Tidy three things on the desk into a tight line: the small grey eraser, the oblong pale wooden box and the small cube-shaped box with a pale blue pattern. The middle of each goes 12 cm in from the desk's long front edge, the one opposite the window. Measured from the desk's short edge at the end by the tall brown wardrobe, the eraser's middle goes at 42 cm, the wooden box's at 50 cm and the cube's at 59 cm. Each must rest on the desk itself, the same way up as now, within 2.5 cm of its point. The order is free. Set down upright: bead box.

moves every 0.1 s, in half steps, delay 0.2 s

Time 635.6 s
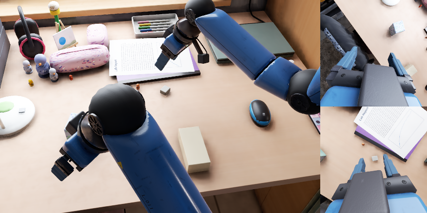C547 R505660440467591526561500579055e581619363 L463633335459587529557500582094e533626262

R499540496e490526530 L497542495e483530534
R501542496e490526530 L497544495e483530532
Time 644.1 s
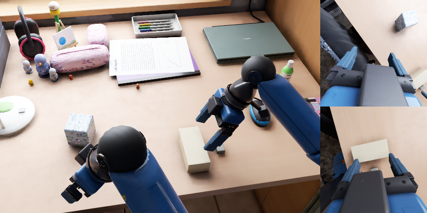C547 R529672382458591494486500599093e611652335 L463654334459587528557500582094e532649263

R389486506500510500500
R391488507500510500500
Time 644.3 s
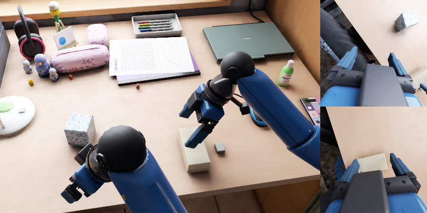C547 R517670383458591496490500599093e602651341 L463654334459587528557500582094e532649263

R391488507500510500500
R391488507500508500500
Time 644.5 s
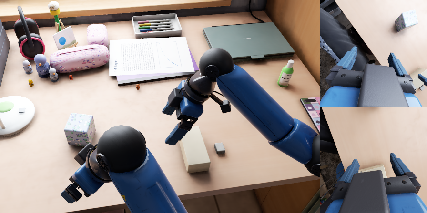C547 R504668384458591497494500600093e592649345 L463654334459587528557500582094e532649263

R390486509501508503500
R390486509501510503500
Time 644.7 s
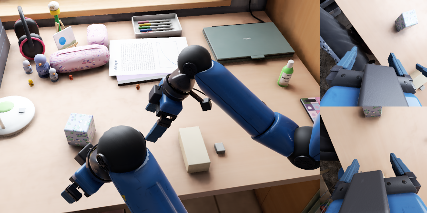C547 R492667385458591499498500600093e582647348 L463654334459587528557500582094e532649263

R393488508502510501500
R393490508500510500500
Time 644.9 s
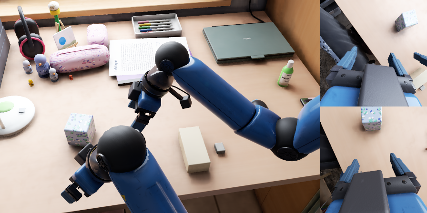C547 R480665386458591500501500600093e572642351 L463654334459587528557500582094e532649263

R394492508500510500500
R403498509502508501500
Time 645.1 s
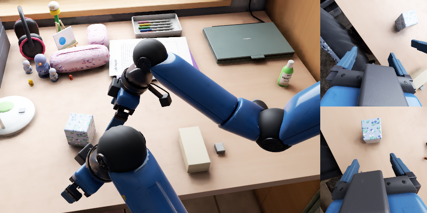C547 R468663387458591502505500600093e562637353 L463654334459587528557500582094e532649263

R418508507501508503500
R451522503
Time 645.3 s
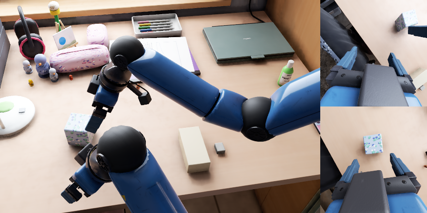C547 R456662388459591503508500600093e553630354 L463654334459587528557500582094e532649263

R481528500
R498522499
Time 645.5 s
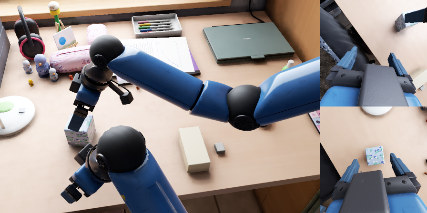C547 R446663388459591505511500599093e545623355 L462654334459587528557500582094e532649263

hold
R503504499
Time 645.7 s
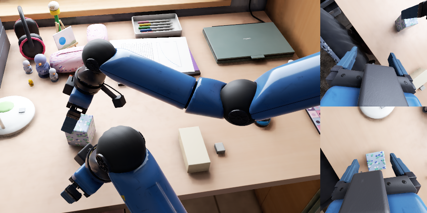C547 R443665389458591505512500599093e543621356 L462654334459587528557500582094e532649263

hold
R501504496
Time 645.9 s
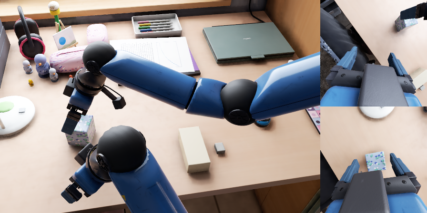C547 R443666389458591505512500599093e544621356 L463654334459587528557500582094e532649263

R503514499501500498500
R504526499
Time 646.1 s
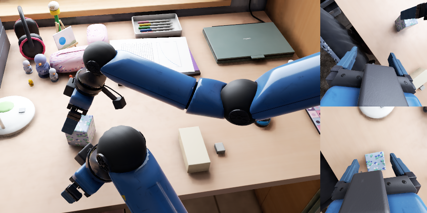C547 R443666389458591505512500599093e544621356 L463654334459587529557500582094e532649263

R503542499
R503558497
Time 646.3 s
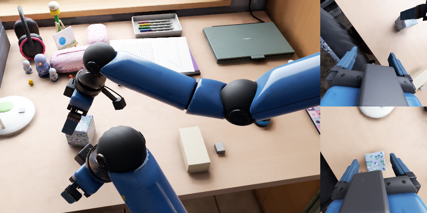C547 R443668389458591505512500599093e544621356 L463654334459587529557500582094e532649263

R503554497
R503544497
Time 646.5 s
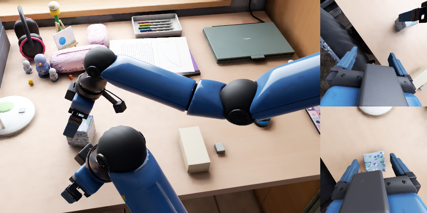C547 R443672389458591505512500599093e544621356 L463654334459587529557500582094e532649263

R503530497
R503518497500500500460
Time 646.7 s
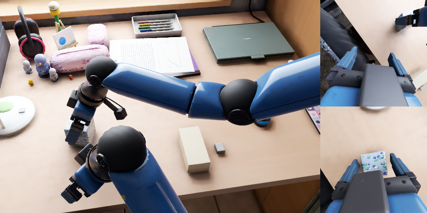C547 R444679389459591505512500599093e544621356 L463654334459587528557500582094e532649263

R502510494500500500460
R502506494500500500460
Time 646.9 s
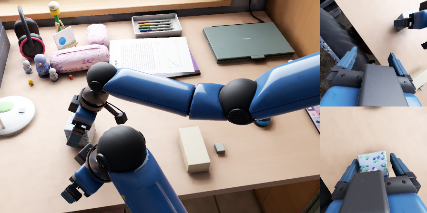C547 R444682389459591505512500599093e544621356 L463654334459587528557500582094e532649263

hold
hold
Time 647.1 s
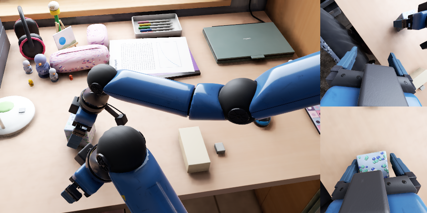C547 R444683389458591505512500599093e543621356 L463654334459587529557500582094e532649263

R503500497500500500460
R503500497500500500490
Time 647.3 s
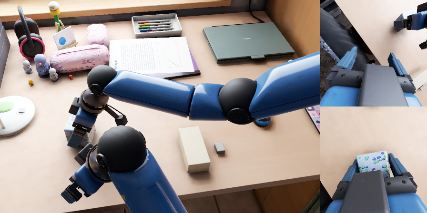C547 R444684389458591505512500599078e543621356 L463654334459587529557500582094e532649263

R503500497501500498490
R503500497501500498490
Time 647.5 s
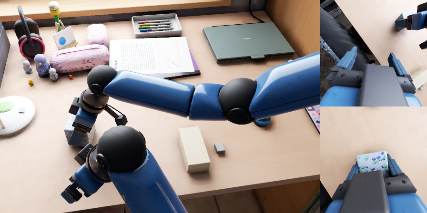C547 R444684389458591505512500599069e544621356 L463654334459587529557500582094e532649263

hold
R502498494502500501500
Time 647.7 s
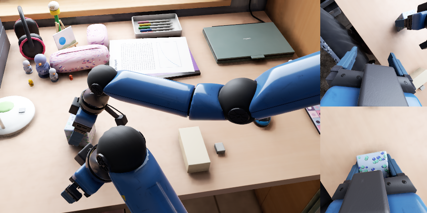C547 R444684389459591505512500599069e543620356 L463654334459587529557500582094e532649263

R502488494
R503474497
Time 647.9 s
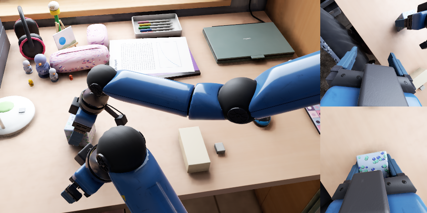C547 R444683389459591505512500599069e543621356 L463654334459587529557500582094e532649263

R503458497
R501450496
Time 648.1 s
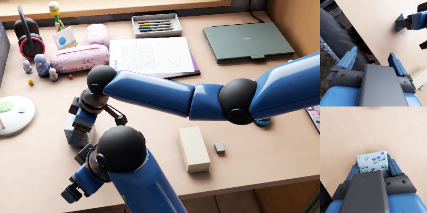C547 R444683389459591506512500599069e544621356 L463654334459587528557500582094e532649263

R499456496
R501468496
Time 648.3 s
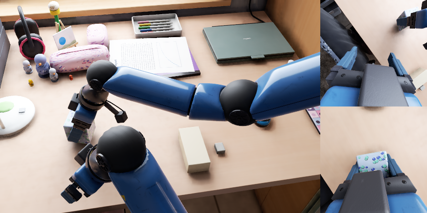C547 R444678389459591506512500599069e544621356 L463654334459587528557500582094e532649263

R501484496
hold
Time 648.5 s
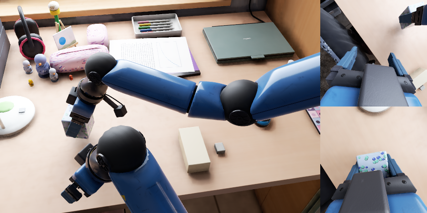C547 R444673389459591506512500599069e544621356 L463654334459587529557500582094e532649263

hold
hold
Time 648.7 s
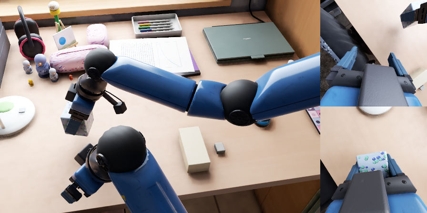C547 R444671389459591506512500599069e544621356 L463654334459587529557500582094e532649263

R503500497
R505498497
hold
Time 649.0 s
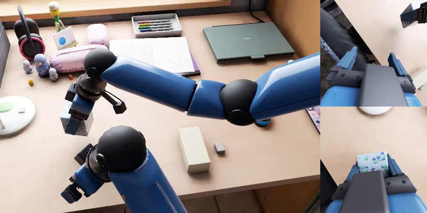C547 R444671389459591506512500599069e544621356 L463654334459587528557500582094e532649263

hold
R501500498
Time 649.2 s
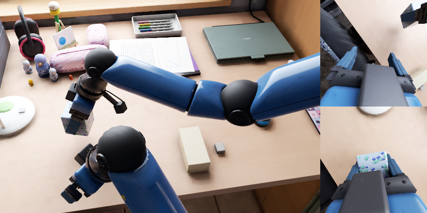C547 R444671390459591506512500599069e544621356 L463654334459587529557500582094e532649263

hold
R504500495
R516500490500498500500
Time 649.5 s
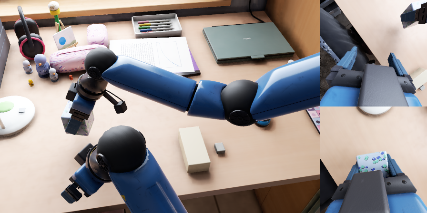C547 R444671390459591506512500599069e544621356 L463654334459587529557500582094e532649263

R531500487500496500500
R555502480500492500500
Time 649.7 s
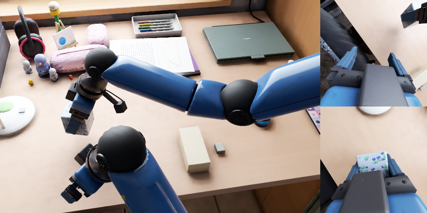C547 R444671390459591506512500599069e544622356 L463654334459587528557500582094e532649263

R576504474500488500500
R588504469500486500500
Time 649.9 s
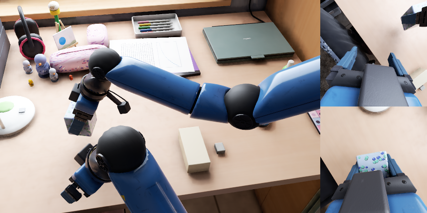C547 R447671389458591505511500599069e547625355 L462654334459587529557500582094e532649263

R593504467500484500500
R595506465498484499500
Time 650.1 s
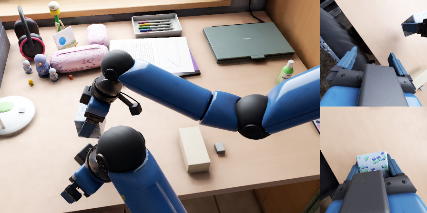C547 R455671386458591503507500600069e554631353 L463654334459587529557500582094e532649263

R595506465499484497500
R595506465501484498500
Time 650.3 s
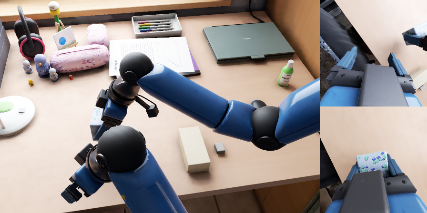C547 R466671383457590501501500600069e563638351 L463654334459587529557500582094e532649263

R595510465500484500500
R591520466500486500500
